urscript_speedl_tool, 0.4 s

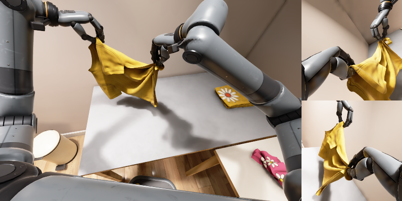R 30 259 411, -13 98 17, -59 -22 78, 0, tips 17 41 122, 24 57 124, 6 56 124, -13 53 121. L -215 210 485, 33 92 23, -75 40 -53, 0, tips 17 -41 122, 24 -58 124, 6 -58 124, -13 -53 121. Base. Camera 1405, 0 78 63, 100 0 0

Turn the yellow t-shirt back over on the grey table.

speedl(in_tool([-0.136, 0.072, -0.065, -0.10, 0.00, -0.06]), a=5) # right
rq_move(255) # right
set_thumb([0.000, 0.000, 0.000]) # right
set_index([0.000, 0.000, 0.000]) # right
set_middle([0.000, 0.000, 0.000]) # right
set_ring([0.000, 0.000, 0.000]) # right
speedl(in_tool([-0.027, -0.029, -0.032, 0.00, -0.06, -0.14]), a=5) # left
rq_move(255) # left
set_thumb([0.000, 0.000, 0.000]) # left
set_index([0.000, 0.000, 0.000]) # left
set_middle([0.000, 0.000, 0.000]) # left
set_ring([0.000, 0.000, 0.000]) # left
set_base([0.000, 0.000, 0.000])
